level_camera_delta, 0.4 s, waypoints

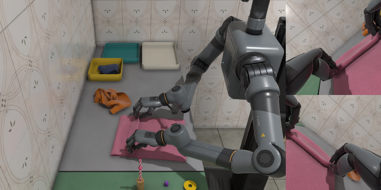R -17 878 1057, -47 88 0, -88 -47 1, 1, tips 17 41 121, 25 59 125, 6 59 125, -13 55 121. L -36 879 853, -46 88 9, 86 47 -19, 0, tips 17 -44 121, 24 -51 123, 6 -59 125, -13 -53 122. Base. Camera 1734, 0 58 82, 100 0 0

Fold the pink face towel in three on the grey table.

R505493500500500500545t499475503i502518500m500519500r498522500 L506492500500500500545t499529502i503474501m500483499r498476499
